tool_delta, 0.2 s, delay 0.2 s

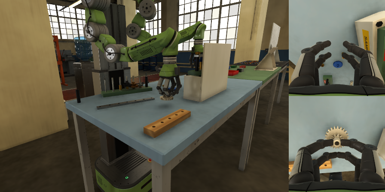R 112 203 717, 1 100 0, 77 -1 64, 11, tips 19 -13 130, 18 14 130, -18 6 130, -18 -6 130. L 373 113 1150, 0 100 0, 39 0 -92, 30, tips 18 23 147, 18 -23 147, -18 -23 147, -18 23 147. Base. Camera 1118, -1 27 96, 100 3 0

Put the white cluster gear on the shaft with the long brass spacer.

R543494477500501496489t500509495i500488493m500489493r500511493 L500500500500500500499t500499500i500500500m500500500r500500500 B500500500
